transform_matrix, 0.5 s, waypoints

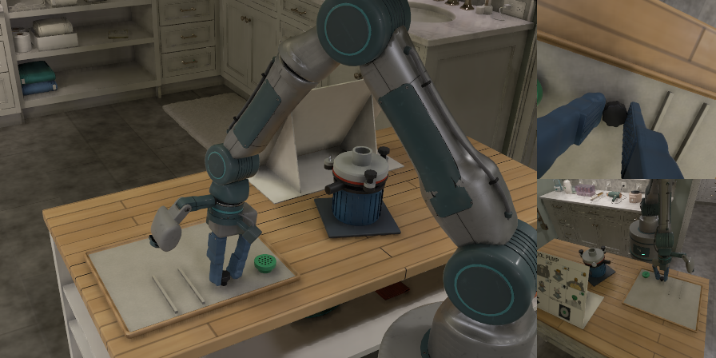R 442 289 33, -2 14 -99, -14 98 14, 25. Camera -511 624 805, 80 -37 -48, -41 -91 2
matrix: -0.990 -0.138 -0.020 0.442 -0.139 0.981 0.135 0.289 0.001 0.137 -0.991 0.033; gripper: 0.025

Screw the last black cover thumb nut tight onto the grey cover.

matrix: -0.990 -0.138 -0.019 0.442 -0.139 0.981 0.136 0.291 0.000 0.137 -0.991 0.043; gripper: 0.011
